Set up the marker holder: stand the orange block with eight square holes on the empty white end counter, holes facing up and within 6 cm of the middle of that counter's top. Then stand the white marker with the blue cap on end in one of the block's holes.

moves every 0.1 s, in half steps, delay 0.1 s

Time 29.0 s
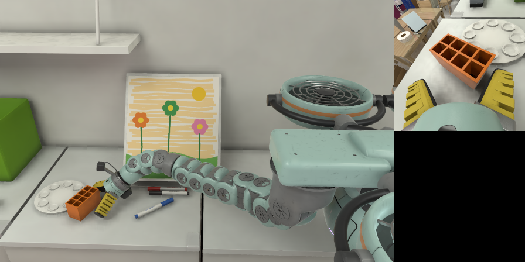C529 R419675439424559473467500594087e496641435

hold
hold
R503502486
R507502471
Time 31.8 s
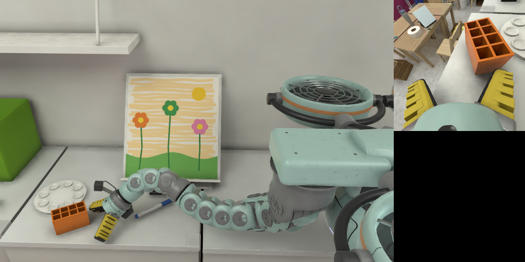C529 R424675418427560468460500592087e500650422

R482490557500506500500
R488494532500504500500
R494494513
hold
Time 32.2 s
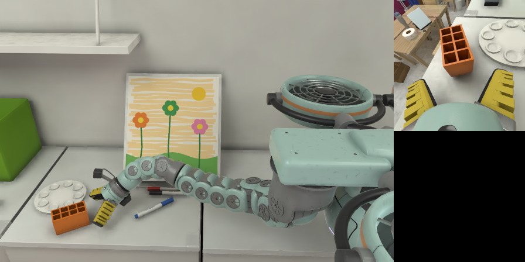C529 R421673428426560471464500593087e499645429

hold
R487502494501498502500
R472502487502496503500
R460498483503496505500
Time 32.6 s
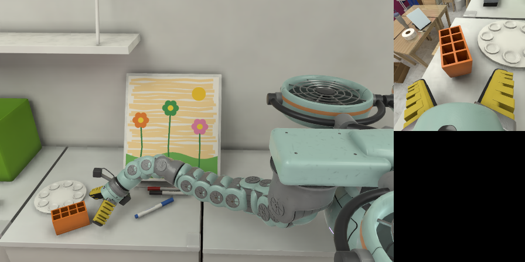C529 R419674427426560470463500593087e496643429

R457498483503496505500
R463498484502498506500
R471498488502498506500
R487500494
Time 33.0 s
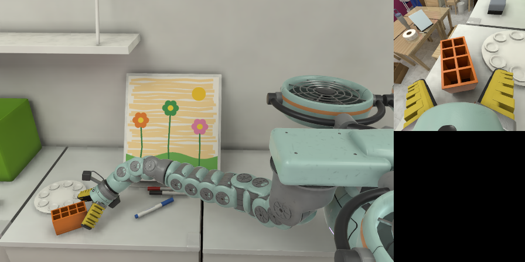C529 R412673424424558470461497592087e490640427

R493498497
hold
hold
R500500500500500500460
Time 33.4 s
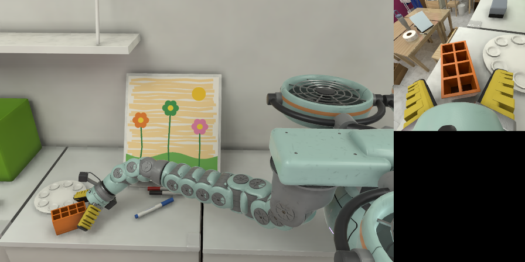C529 R410673423424557469460496592087e489640426

R501500502500500500460
R500500500500500500460
R500500500500500500460
R500498500500500500463
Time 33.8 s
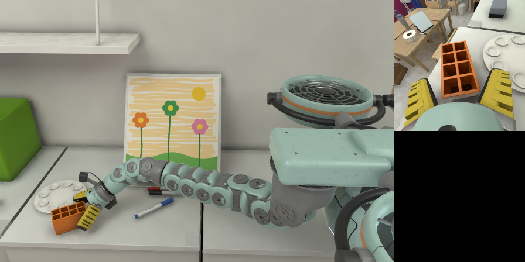C529 R410673423424557470460496592077e489640426

R500500500
R500500500
hold
hold
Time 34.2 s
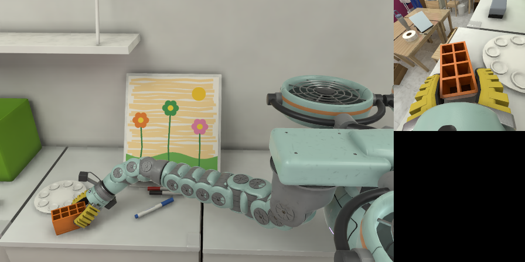C529 R410673423424557469460496592051e489639426

hold
hold
hold
R500498500
R500492500e500488500
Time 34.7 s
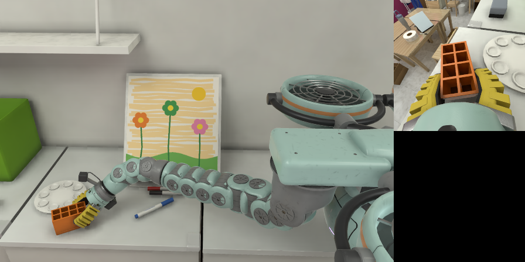C529 R410673423424557469460496592050e489640426

R499480503e500478500
R498466501e500468500
R499460498e500462500
R500452500e500452500
